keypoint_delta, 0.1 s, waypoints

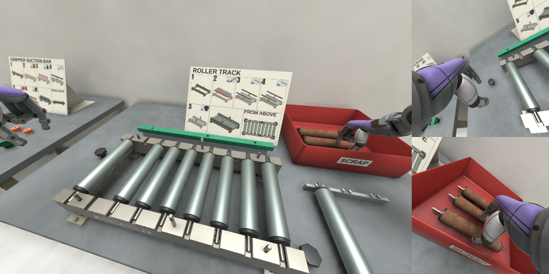R 497 339 365, 0 100 0, 18 0 98, 29, tips 15 16 124, 14 77 125, 7 44 74, -10 41 65. L -404 192 256, 0 100 0, 0 0 -100, 26, tips 15 -18 124, 15 -76 125, 7 -43 74, -10 -40 66. Base. Head 0 39. Camera 1204, 0 63 78, 100 0 0

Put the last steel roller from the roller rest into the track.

R494432481500499495500500504t500500500i500500500m500500500r500500500 L500500500501500497500500506t500500500i500499501m500500500r500500499 B501499500 E500499
